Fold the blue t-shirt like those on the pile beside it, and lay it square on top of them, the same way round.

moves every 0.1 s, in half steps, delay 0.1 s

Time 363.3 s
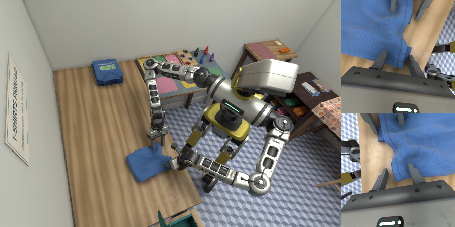C552 R518755386513589456418484444055e498687479 L533755364463589528582517555056e618693318

R492506493498500503495 L491506495497498505494
R490506492497500505500 L490506494497500505500
R492508493497500505495 L491506495495500504495
R490508492497502505500 L490506494494500506500
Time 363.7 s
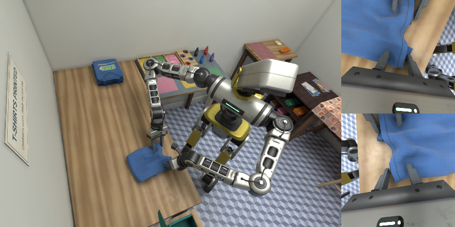C552 R517755385512589455419483444047e498688478 L533755363461588527581519555047e618693318

R494506494497502505494 L490506494496500507494
R492506493494500506500 L488506493496498507500
R492506493494500506495 L490506494496498507495
R490506492494502506500 L488506493495500509500
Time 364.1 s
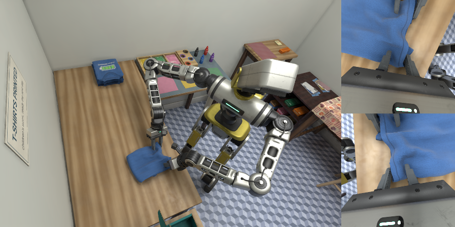C552 R516755385509588453420479444037e498688479 L532755363459588524581523554037e618693318

R490506492494502506495 L491506495494500510495
R489506491495500509500 L490506494494500510500
R492506493494500510495 L490506497494500510494e501498498
R490508492491502511500 L488508493491498511500
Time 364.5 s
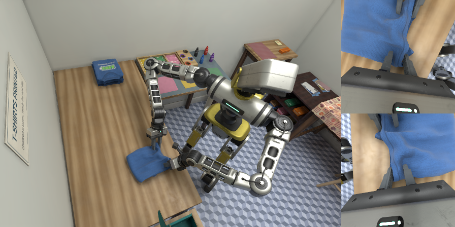C552 R515755384505587451421474445029e499688479 L531755362454586522579529553029e619693317

R494506494491500511495 L490506494491498511495
R492508493491500511500 L490508494493500512500
R490508492490502513495 L490506497495500509495
R489508491492502510500 L489506496497500505500
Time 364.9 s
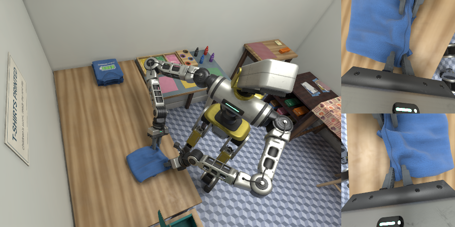C552 R515755384499584446423465447020e499688481 L530755361447583517577538552019e619693317

R494506494497500505496 L490504494499500502496
R494508494499500502500
R497506496500500500494 L497504498499500502494
R499506497500500500494 L497504501499500502494
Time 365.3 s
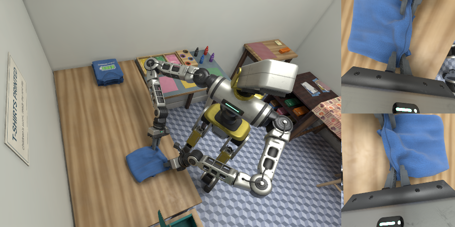C552 R513755383494582443425459448012e499689481 L529755361446583516576540551012e619693317

hold
R500506500
hold
hold
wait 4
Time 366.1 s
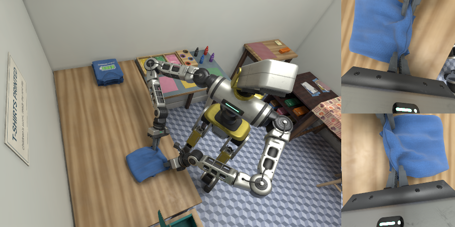C552 R513755383494582443425459448007e499689481 L528755360445582515575542551006e619693317

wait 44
R499498502502500497500 L500496500502500497500
R499490502503500495500 L500488500506500494500
R498482499504500493500 L500480500506500494490
R499476497506500494500 L498476499504500493500
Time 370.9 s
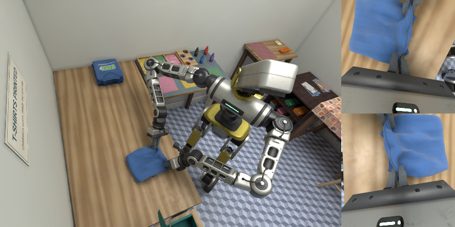C552 R513754383496583444424461448007e499688481 L528754360447583517576538552005e619692317

R498474499506500494500 L498474499504500493500
R501474498504500493500 L498474499504500493500
R500478500504500493500 L500476500506500494500
R500482500503500495500 L499480502505500496500
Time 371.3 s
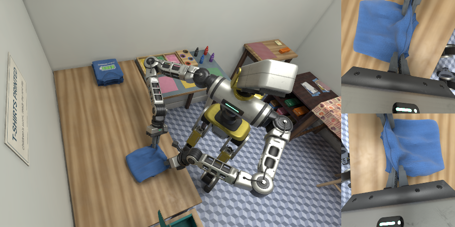C552 R513748382500585447422467447007e499686481 L528748360451585519578533553005e618689316

R500490500502500497500
R500496500 L500498500
hold
hold
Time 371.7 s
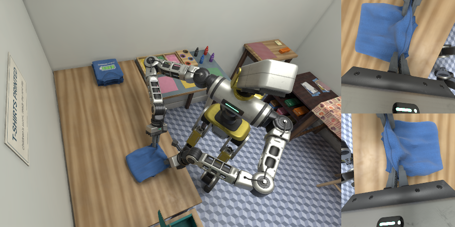C552 R513746382502586448422469446007e499685481 L528746360452585521578531554005e618687316

hold
R500506500498500503500 L498506499496500503500
R498510499495500509500 L495510497494500506500
R497514501493500512500 L493514496492500510500
R499516502490500513500 L494516494492500514500
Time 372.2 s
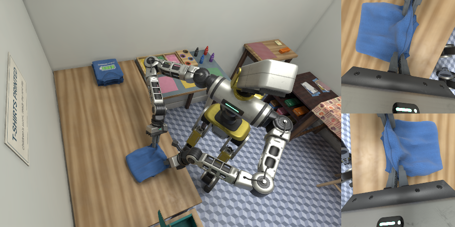C552 R513748382500585447423466447007e499686481 L528747360450585519578534553005e618688316

R499518502490500513500 L494518494491500516500
R499516502490500513500 L492516493490500515500
R499512502491500511500 L493516496491500511500
R499510502494500510500e500500500 L495512497495500509515
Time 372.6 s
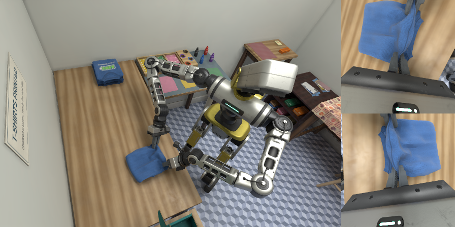C552 R512751383491580441426455449007e500687482 L526751359442580513574545550005e619691316

R502506501498500503500 L498506499498500503503e501500498
R504502500501500498504 L502502501501500498495
R503500502503500495500 L505500503503500495500
R503498502503500495505 L505500503503500495505
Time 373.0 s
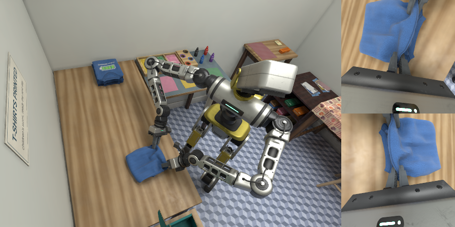C552 R513752383489579439428452450011e500687482 L526752358440579512573548549011e619692316

R503498502503500495500 L503498502503500495500
R505498503503500495507 L504498505505500496506
R505496503505500496500 L504496505505500496500
R505494503505500496507 L505494503503500495507
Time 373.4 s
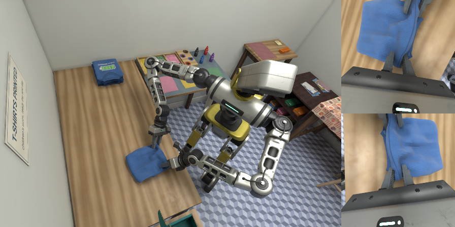C552 R514752384492580441426456449023e500687482 L527752359443581514574544550022e619691316

R503492502503500495500 L505490503503500495500
R503488504503500495504 L504486505503500495505
R503484504503500495500 L504484505503500495500
R503484502504500493503 L503482502503500495500
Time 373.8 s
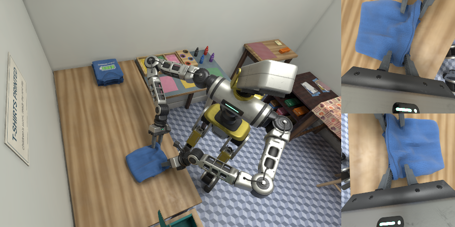C552 R514750384495582443425460448034e500686483 L528750360446582516576540551034e619689316

R502482501504500493500 L502480501504500493500
R500478500506500494500 L500480500506500494504
R502476501506500494500 L500476500506500494500
R502472501504500493503 L501472498505500491500
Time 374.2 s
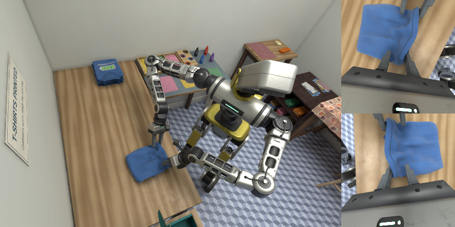C552 R515746385499584446423465447037e499684483 L528746360449584519577535553038e618687316

R500468500505500491500 L498470499505500491500
R498466499507500492500 L497468498505500491500
R498466499507500492500 L497464498507500492500
R497466498505500491500 L498464499506500494505
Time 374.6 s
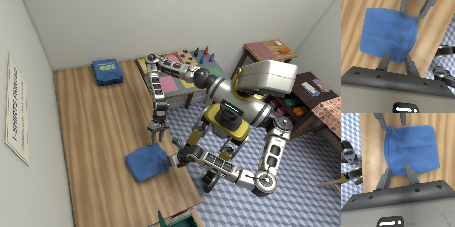C552 R515740385503586449421471446040e499682483 L528740360454586521579529554038e617683316

R497478498 L498478499502500497500
L500494500501500498497
R500500500
hold
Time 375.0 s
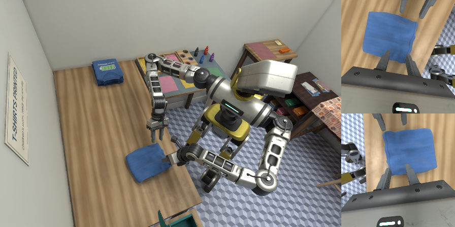C552 R514735384507587452420476445040e499681482 L528734360457587524580524555040e616681316

L500500500
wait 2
R502498497501506498500 L515494494501496498500
R504496493501514498504 L528490490499492497500
R505494491502518497500 L537486486499490497500
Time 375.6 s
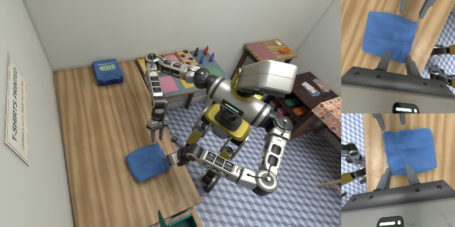C552 R514734384507587452419477447040e499682482 L529734359457587524580524556040e617680315

R504496493502518497500 L540486486502490497500
R502496492502518497500 L544486483502488497500e537482484
R503494490503520495500 L546486482502488497500
R504494489503522495500 L549484482503486495500
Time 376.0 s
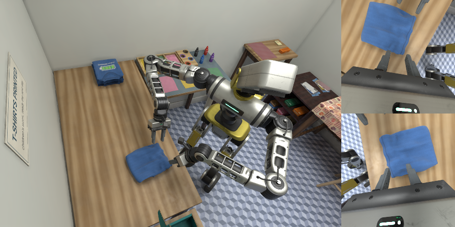C552 R515733382502588452412479458044e498682479 L537731356458588521575522562040e625677312

R504494489502524497500 L552484481503486495500
R506492490503524495500 L555482480503484495500
R506492490503526495500 L559482480501484494500
R507492488503526495500 L560480478501484494500
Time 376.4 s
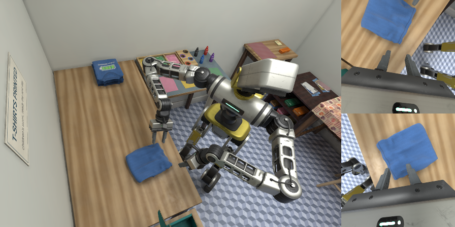C552 R516732380498589454405484473044e496683474 L549727352458589518569518571040e635674308

R507492488503528495500 L562480475503482495500
R507492488503530495500 L566480475503482495500
R506492485503530495505 L566482475504482493500
R508492486504530493500 L565484474504480493500e565484502
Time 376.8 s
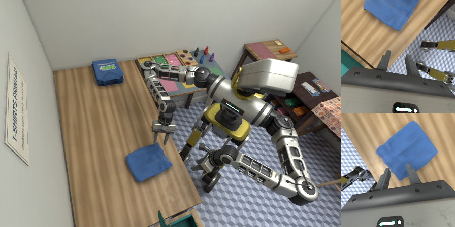C552 R518730378493590457401488491044e494685467 L561723348459590514560515578040e649672306

R508492486504530493497e493502459 L566488472502480492500e571484505
R509492484504532493500e492496457 L568490472502480492500
R509492484504534493500 L568488472501480494500
R510494485504534493500 L568490472503482495500
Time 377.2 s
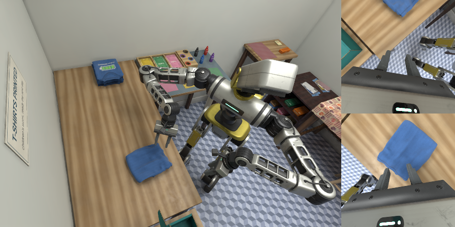C552 R519728374487592462402493517046e493686458 L577720341462592510547510588040e664669307

R511492483502534492500 L567490471504482493500
R512494482504536493500 L566494472504480493500
R512496482504536493503 L562496475501480494500
R512496482504536493500 L559498476501482494500
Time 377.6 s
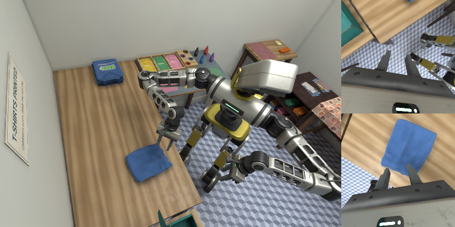C552 R522727371483593469409498542046e493687448 L592718335465593507534506594040e681670312

R511494483504536493500 L558496473501482494500
R512494482504536493500 L556498474503482495500
R513496480505536491500 L555498476503484495500
R515498481503536490500 L552500476503484495500
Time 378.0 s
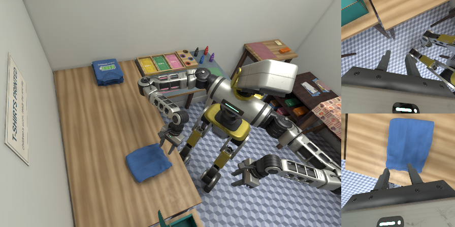C552 R525726367481595476424501565049e494688437 L605717330467595503521504598040e694671319

R516496479502536492503e507486458 L550502475501484494500
R514496478504536493500e506470460 L547502478501486494500
R513498477504536493504e508470461 L544500479503488495500
R513500477504536493500e509476464 L540502481502488497500
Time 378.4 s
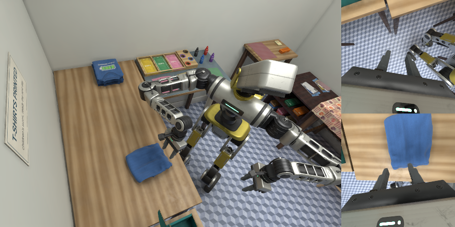C552 R528725363481597484444503583052e496686428 L616717325471596501510502600040e703672326

R513500477505536491500e510478465 L536502481502488497500
R515498476504534493500e512486466 L532498483500490496500
R515500476502534492500e515496465 L528498486500492496500
R517502477504534493500e514488467 L517500491501494498500
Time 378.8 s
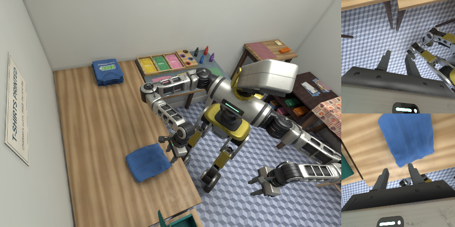C552 R530725358484598491466502594053e499681420 L623717321473596501502500600040e709673332

R518502476504532493503e515484469
R518500476502532492500e517488470
R516502479502532492500 Le500502500
R514502478504532493500 L500500500
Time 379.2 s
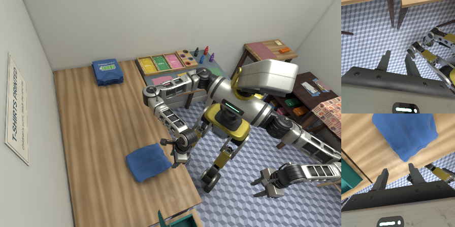C552 R535725352488599498494501600056e502679413 L626717320474597500499500600040e710673334

R514500478504530493500
R514500478503528495500
R516502479503528495500
R513502480501526494505
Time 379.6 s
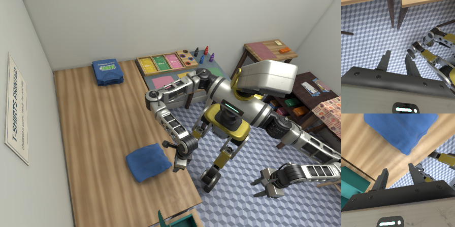C552 R538725348493600503517498599056e506680408 L626717320474597500499500600040e710674334

R512502482501526494503
R512502482503524495500
R514502483503524495500
R512502482502522497500
